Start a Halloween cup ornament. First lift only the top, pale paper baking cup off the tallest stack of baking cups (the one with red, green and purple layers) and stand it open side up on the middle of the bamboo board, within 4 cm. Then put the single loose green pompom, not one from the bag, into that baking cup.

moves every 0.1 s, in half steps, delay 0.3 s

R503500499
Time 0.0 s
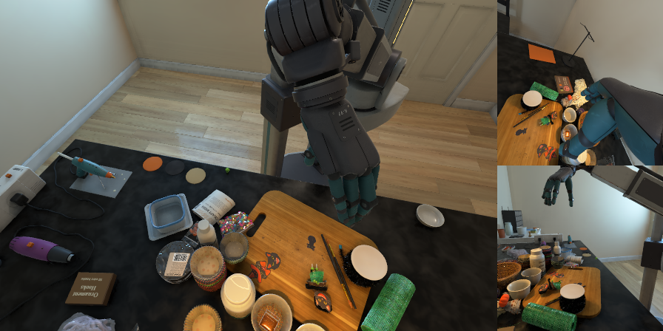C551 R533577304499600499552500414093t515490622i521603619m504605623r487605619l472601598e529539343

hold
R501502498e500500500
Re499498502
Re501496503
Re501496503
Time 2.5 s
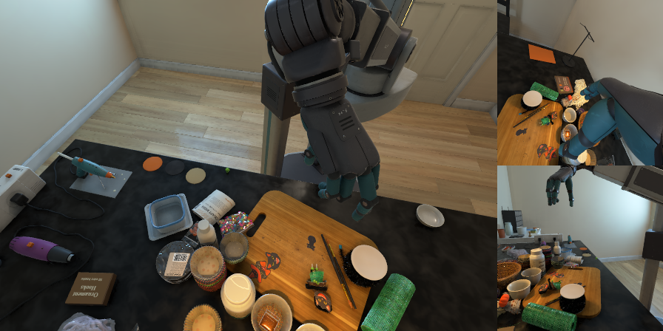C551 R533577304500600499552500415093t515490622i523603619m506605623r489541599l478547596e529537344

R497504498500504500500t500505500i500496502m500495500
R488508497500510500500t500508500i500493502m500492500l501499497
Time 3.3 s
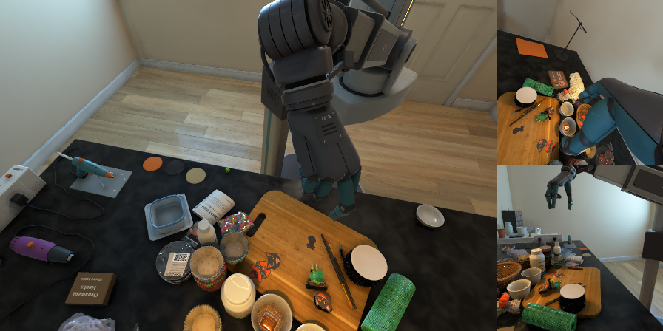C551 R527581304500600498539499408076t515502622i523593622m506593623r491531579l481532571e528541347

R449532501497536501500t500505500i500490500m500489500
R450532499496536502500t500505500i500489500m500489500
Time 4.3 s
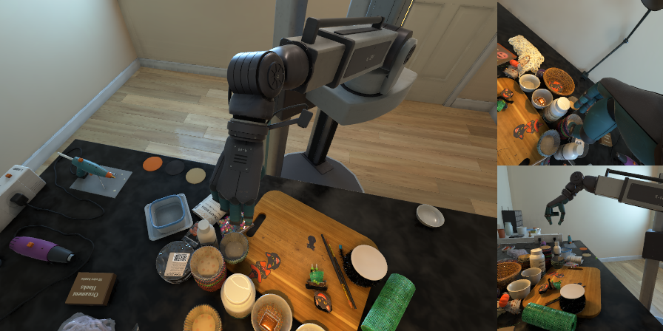C551 R497600304498600493472493404026t515525622i523566623m506566623r491531579l481532571e519558352

R470532499499510502500i500501500m500501500
R484518500
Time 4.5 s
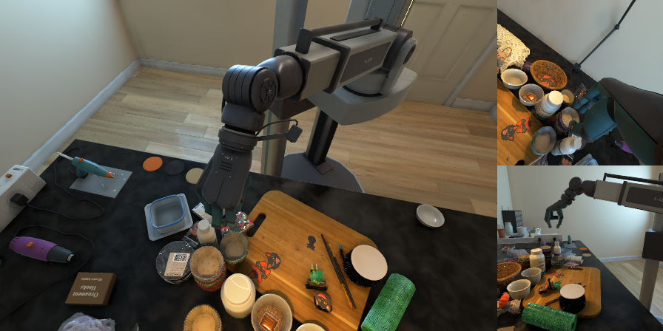C551 R490605304497600493459493409023t515527622i523565623m507565623r491531579l481532571e517562352

R496506500
R501502498
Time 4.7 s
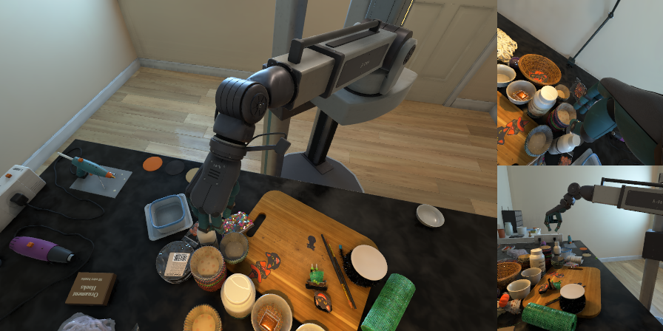C551 R485610304497600493453492412018t516530621i523564623m506564623r491531578l482532570e514566351

hold
hold
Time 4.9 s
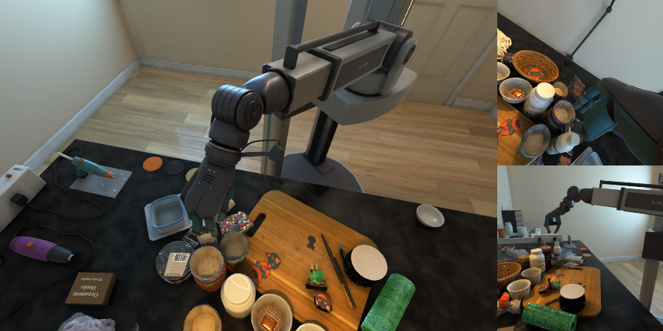C551 R483612304496600492451492413020t516530622i523565623m506565623r491531578l482532570e513568351

hold
hold
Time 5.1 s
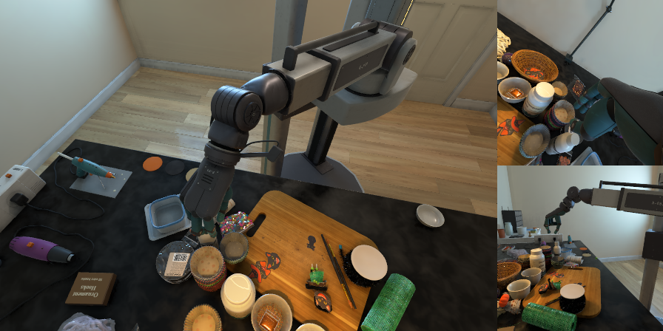C551 R482612304496600492451491413020t516530622i523565623m506565623r491531578l482532570e513569351

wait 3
R502506497
R500518496
R497536494
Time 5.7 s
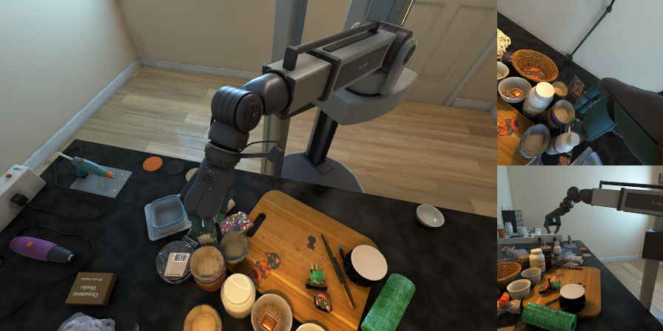C551 R482612304496600492451491413020t516530622i523565623m506565623r491531578l482532570e513569351

R496552491
R495564488
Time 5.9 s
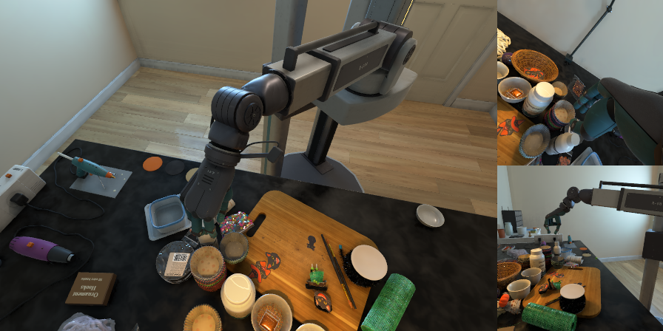C551 R482613304496600492451491413020t516530622i523565623m506565623r491531578l482532570e513569351

R494566490
R497554494
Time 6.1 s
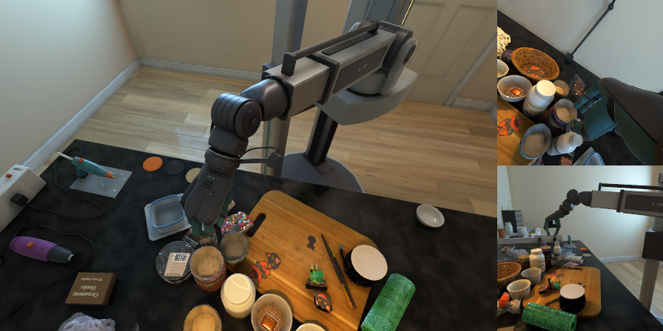C551 R482617303496600492451491413020t516530622i523565623m506565623r491531578l482532570e512572351

R500540496
R501528498
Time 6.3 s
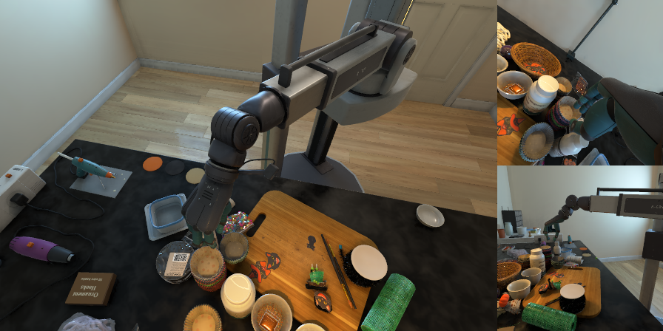C551 R481624302496600492451491413020t516530622i523565623m506565623r491531578l482532570e511578349

R501518498
R503508499
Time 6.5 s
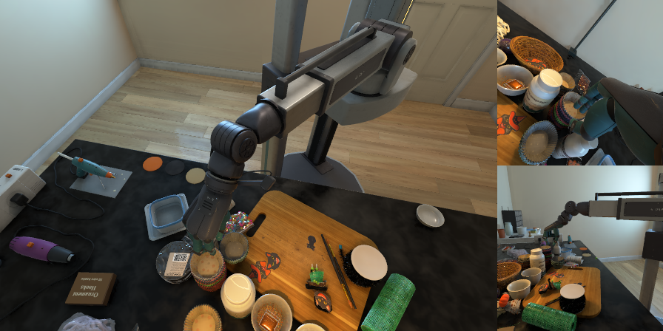C551 R480631301496600492451492413020t516530622i523565623m506565623r491531578l482532570e511584349

R503502499
hold
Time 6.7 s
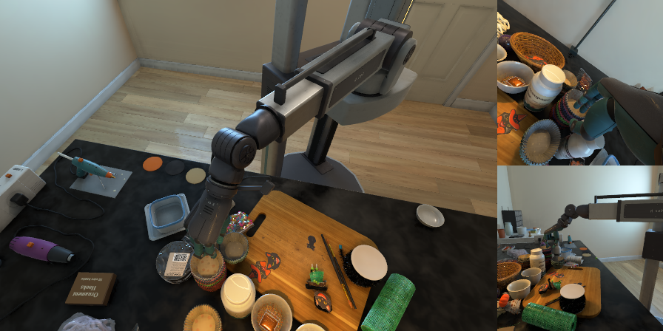C551 R480634301496600492451491413020t516530622i523565623m506565623r491531578l482532570e511587349

hold
Rt503505500i499497500m499501500
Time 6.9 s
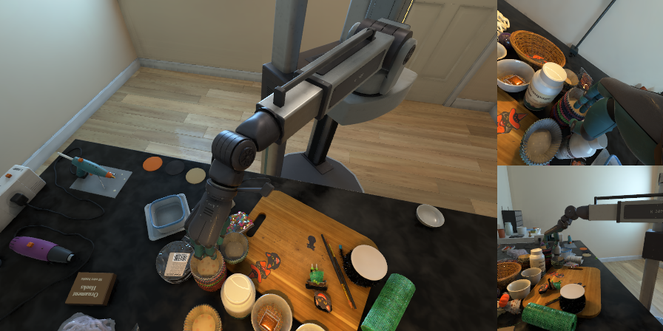C551 R480635301496600492451491413020t516530622i523565623m506565623r491531578l482532570e511588349

hold
Rt503505499i499497499m499501500
Rt502506499i499497500m499501500
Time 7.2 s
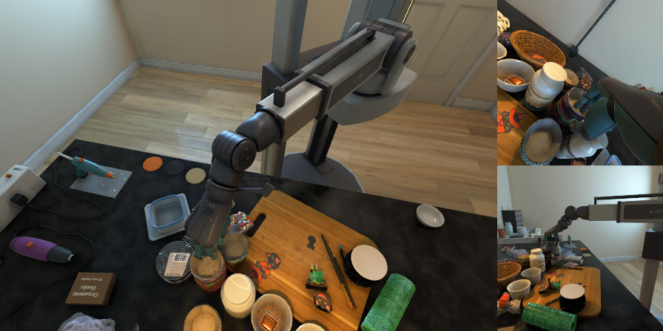C551 R480635301496600492451491413020t516531622i523565623m506565623r491531578l482532570e511588349

Rt501506499i499497500m499501500
Rt501505499i499497499m499501500
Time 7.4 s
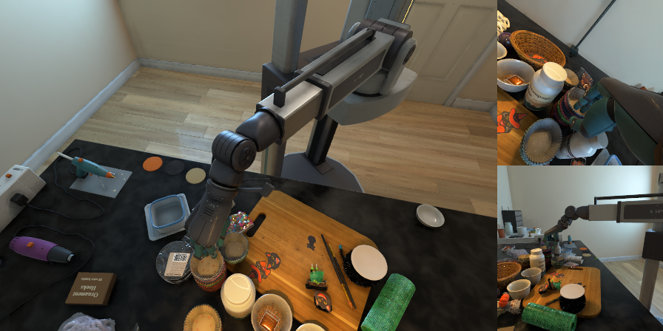C551 R480635301496600492451491413015t518534622i522563623m506566623r491531578l482532570e511588349

Rt501505499i500497499m499501500
Rt501505499i500497499m500501500
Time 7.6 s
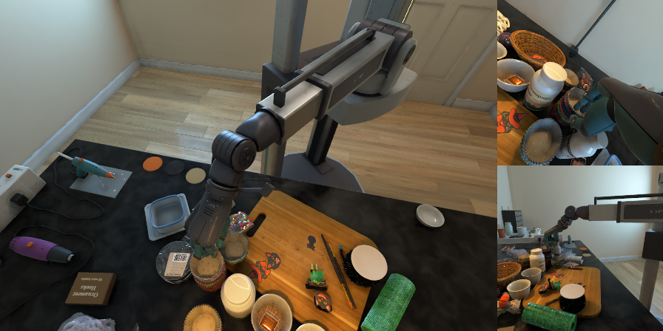C551 R480635301496600492451491413011t519538622i522561622m505567623r491531578l482532570e511588349

Ri500497499m500501500
Ri500497499m500501500
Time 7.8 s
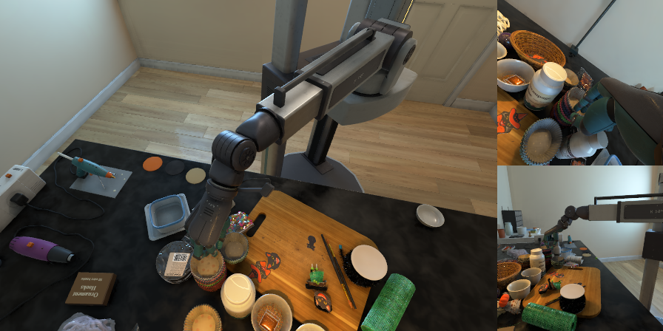C551 R480635301496600492451491413007t520541621i521559622m504567623r491531578l482532570e511588349

Rt501503499m500501500
Rm500501500
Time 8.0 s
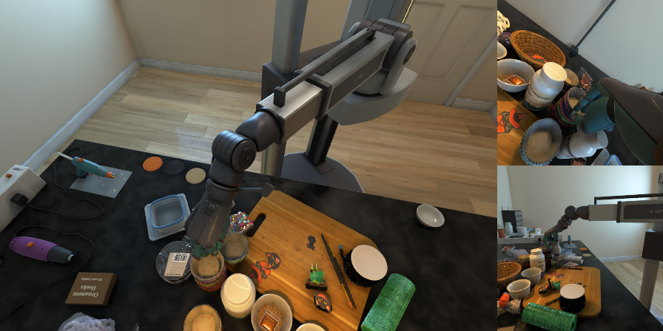C551 R480635301496600492451491413005t520543621i522558621m504568623r491531578l482532570e511588349

R503498499m500501500
R503492499498500503500m500502500
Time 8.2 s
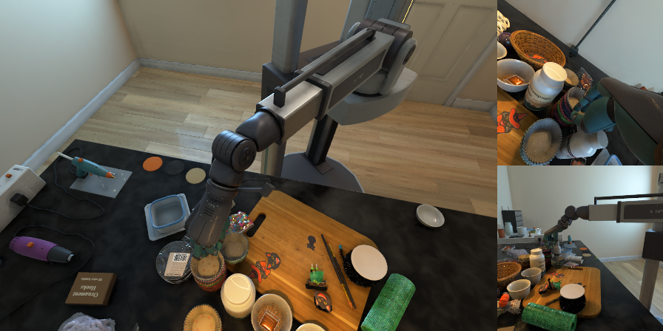C551 R480635301496600492451491413004t520543621i522557621m504569623r491531578l482532570e511588349

R503486499493502505500
R502478501489502507500m500502500
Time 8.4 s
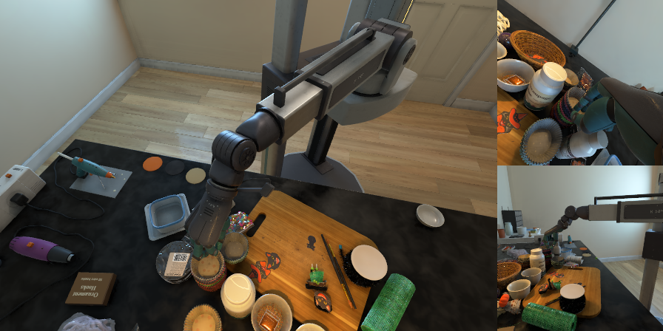C551 R480635301496600492451491413004t520544621i522557621m504569623r491531578l482532570e511588349

R503472502486500508500
R503470502484500507500
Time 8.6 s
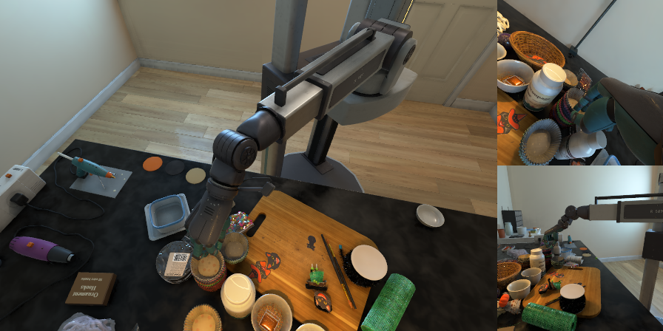C551 R480634301494599491451489413005t520544621i522557621m504570623r491531578l482532570e511587349

R503470502483500509500
R503470502483500509500
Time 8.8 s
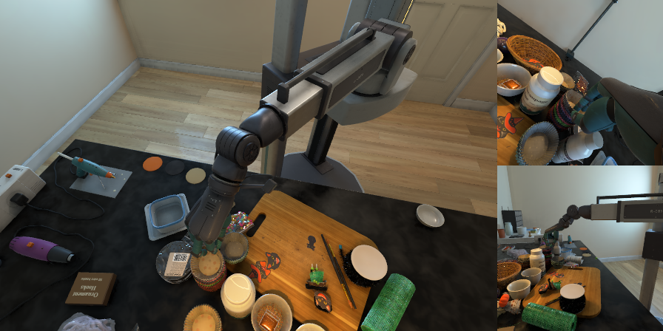C551 R480632301492599486451484414005t520544621i522557621m504571623r491531578l482532570e513587351

R503470502485500510500
R503476499488500509500
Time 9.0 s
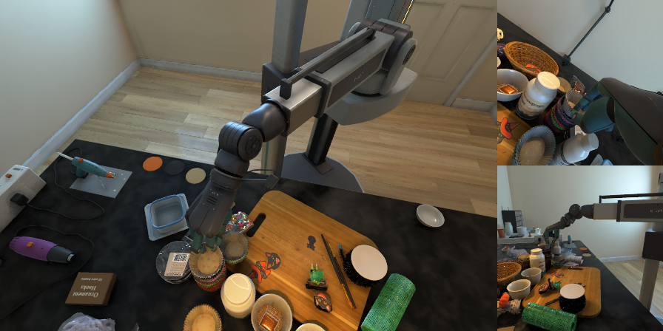C551 R480628301489597480452477416005t520544621i522557621m504572623r491531578l482532570e514586353

R503484499491500504500
R503492499495500501500
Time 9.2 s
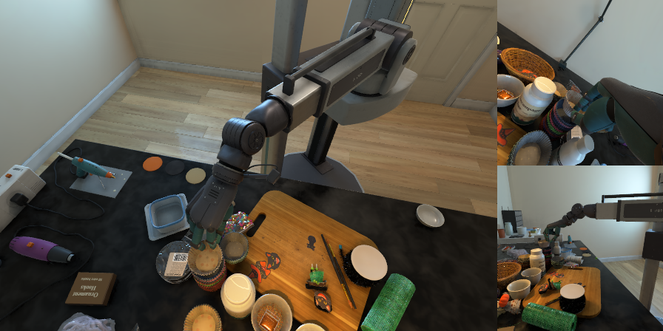C551 R480625302485595474453470417005t520544621i522557621m504572623r491531578l482532570e516586356

hold
hold
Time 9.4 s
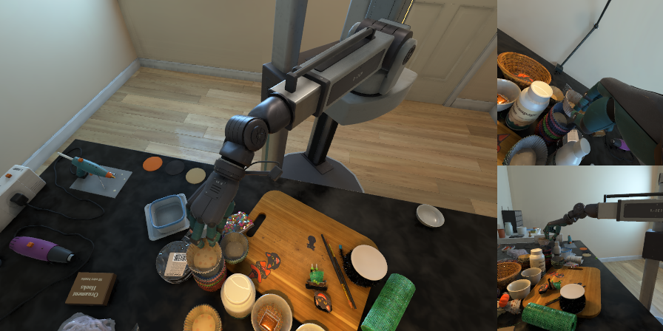C551 R480622301483594470454466418005t520544621i522557621m504572623r491531578l482532570e517585358

R506500501500496500500
R512498503500490500500
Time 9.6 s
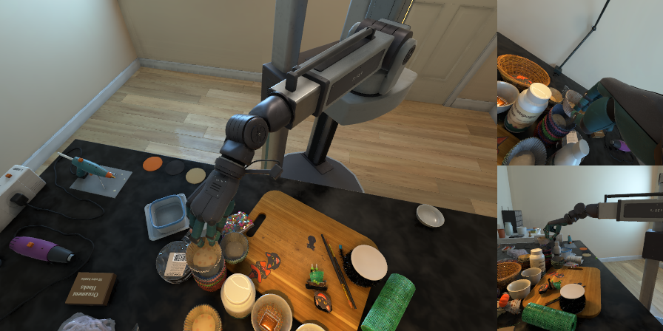C551 R480622302482593469454464419005t520544621i522557621m504572623r491531578l482532570e517585359

R519498506500482500500
R528496511500476500500
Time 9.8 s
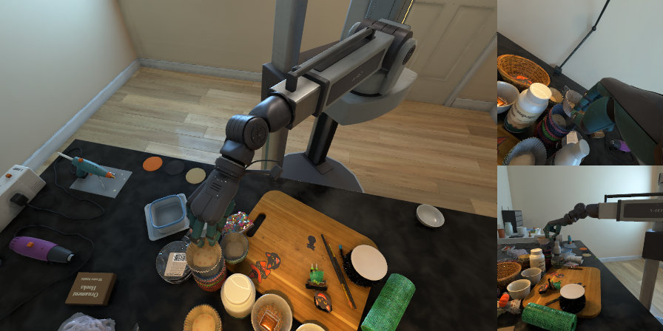C551 R480622301482593469454464419005t520544621i522557621m504572623r491531578l482532570e517585359

R533496514500470500500
R536496514500466500500
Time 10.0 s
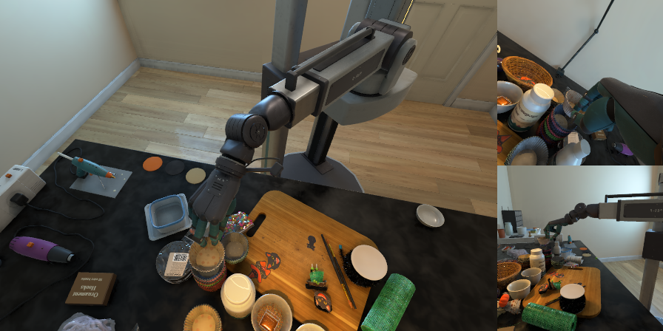C551 R482622302484593468458464417005t520544621i522557621m504572623r491531578l482532570e517585360

R539496513500464500500
R539496516501464498500
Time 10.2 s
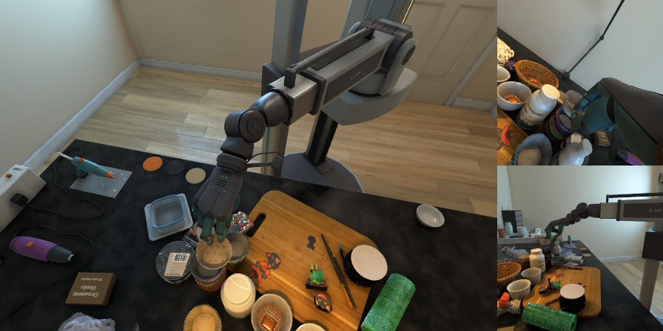C551 R485621304487593466467464413005t520544621i522557621m504572623r491531578l482532570e517585362

R539500516501464498500
R542504515501464498500
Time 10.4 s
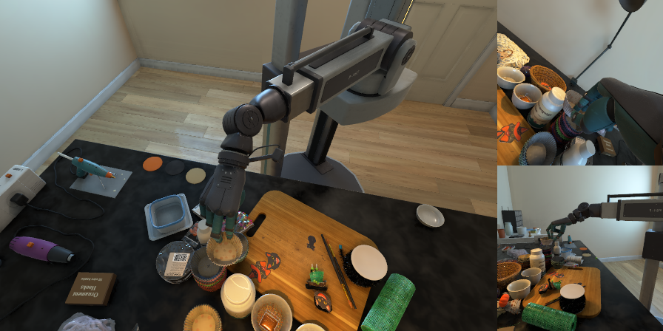C551 R489621305491593465479464409005t520544621i522557621m504572623r491531578l482532570e516585364

R546508517501466498500
R549514519501466498500
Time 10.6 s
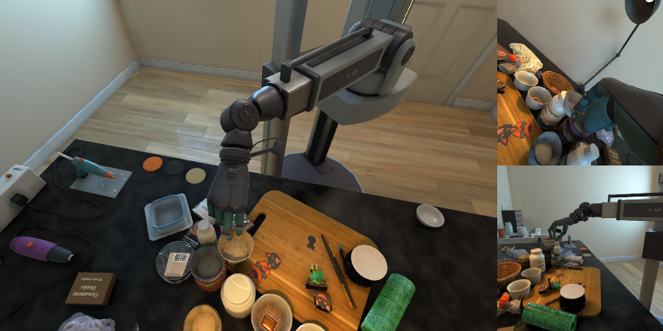C551 R494621307496593464491464407005t520544621i522557621m504572623r491531578l482532570e515584366

R555528520501464498500
R560542523501464498500
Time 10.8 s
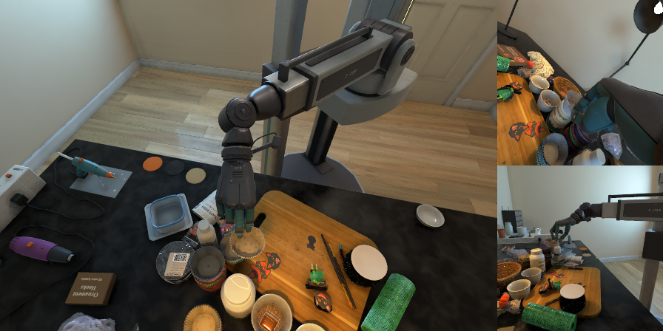C551 R498621309501593464504464407005t520544621i522557621m504572623r491531578l482532570e514585368

R566554526501468498500
R570564526501470498500
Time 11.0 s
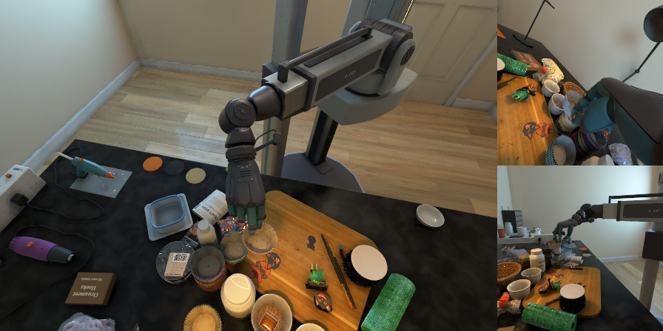C551 R504624311505593465516464408005t520544621i522557621m504572623r491531578l482532570e514586369

R570568526501470498500
R565568523501472498500
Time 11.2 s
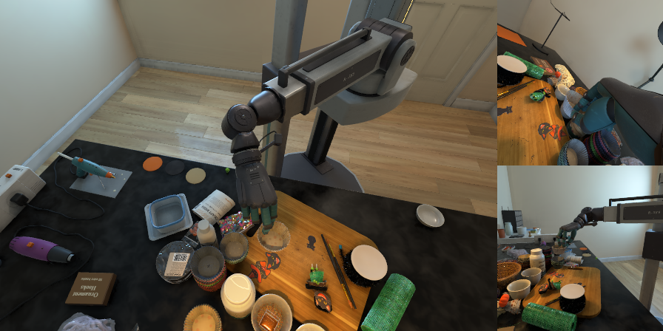C551 R511629314510593466528464411005t520544621i522557621m504572623r491531578l482532570e514590370

R552568518503480499500
R536566514503486499500
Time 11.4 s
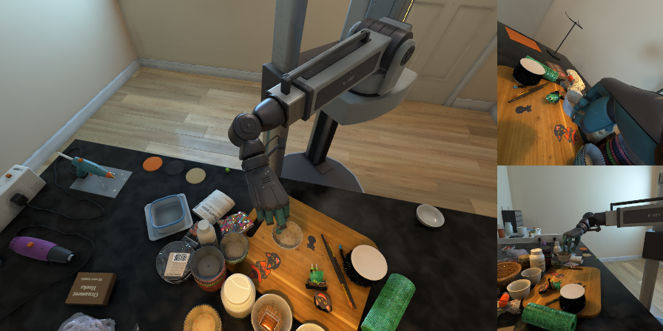C551 R519636317514593467537464414005t520544621i522557621m504572623r491531578l482532570e517595371

R519558506
R508546502500496500500
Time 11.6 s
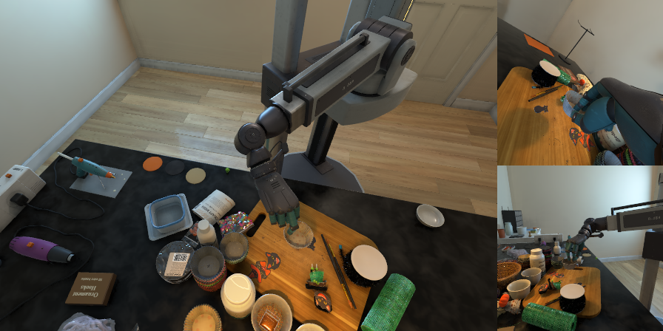C551 R525644319517593468545464418005t520544621i522557621m504572623r491531578l482532570e520601372

R503532499
R501520498502500501500
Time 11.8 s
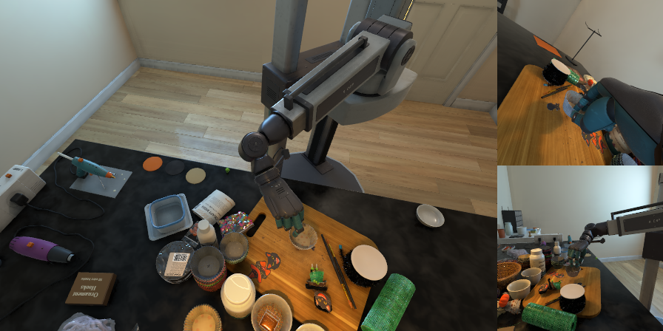C551 R529651321519593469548464420005t520544621i522557621m504572623r491531578l482532570e522607372

hold
hold
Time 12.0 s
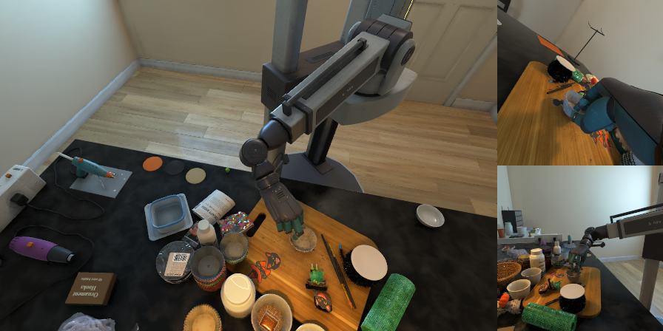C551 R529655321519593469549464421005t520544621i522557621m504572623r491531578l482532570e522612372

hold
Rt500501500i500499500
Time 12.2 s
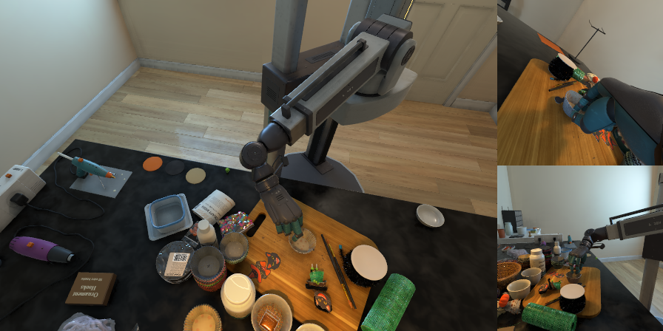C551 R529657321519593470549464421005t520544621i522557621m504572623r491531578l482532570e522614371

Rt500499500i500499500
Ri500501500m500501500
Rt500499500
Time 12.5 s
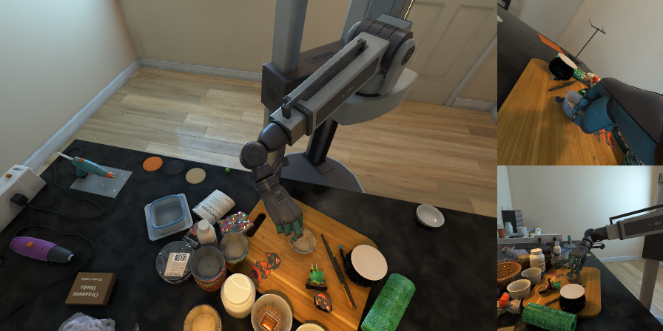C551 R529657321519593470549464421005t520544621i522557621m504572623r491531578l482532570e522614371

Rt500499500i500502500m500502500
Rt500498500m500502500
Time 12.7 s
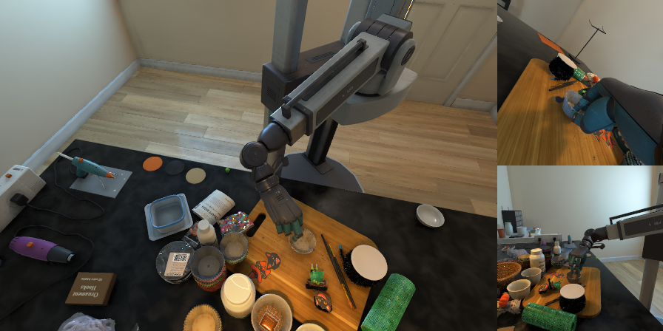C551 R529657321519593470549464421006t520543621i522558622m504572623r491531578l482532570e522614371

Rt498491501i501507501m501505500
Rt497486501i501508501m501503500
